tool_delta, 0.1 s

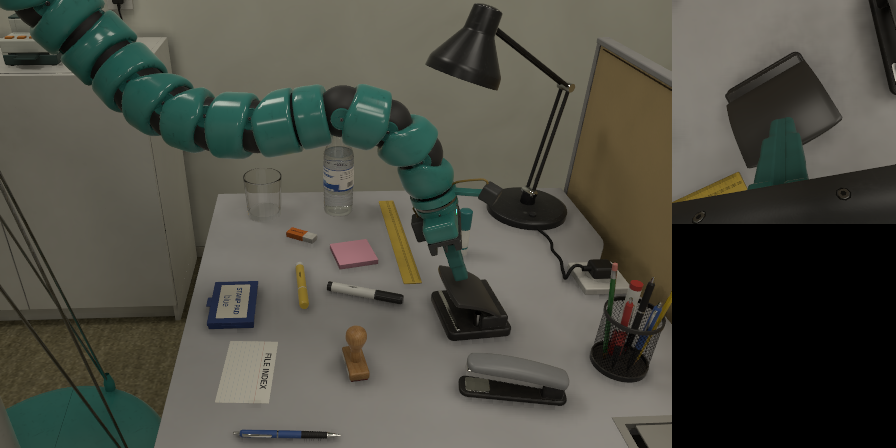R 200 551 779, 36 93 -6, -16 0 -99, 0. Camera 1396, 0 51 86, 100 -1 0

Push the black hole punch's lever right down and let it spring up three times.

R499500502500500500501
